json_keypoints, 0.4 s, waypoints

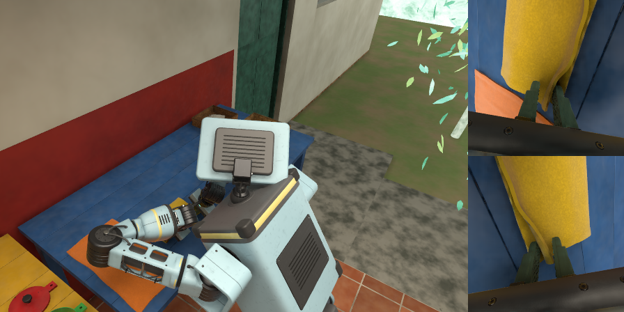R 434 -74 33, 57 -1 -82, 82 -1 57, 20. L 436 89 34, 57 -1 -82, -82 1 -57, 20. Base. Camera -262 712 1090, 43 -69 -59, -83 -56 5
{"right": {"points": [365.0, -72.1, 131.3, 417.5, -73.3, 21.6, 450.1, -73.9, 44.4]}, "left": {"points": [366.8, 90.7, 132.1, 419.1, 89.2, 22.2, 452.0, 88.7, 45.3]}, "base": [0.0, 0.0, 0.000]}

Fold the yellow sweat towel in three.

{"right": {"points": [360.5, -73.4, 141.0, 407.6, -74.2, 28.6, 443.5, -74.9, 51.8]}, "left": {"points": [361.8, 91.4, 142.8, 407.9, 90.4, 29.7, 445.9, 89.7, 54.3]}, "base": [0.0, -0.1, 0.000]}
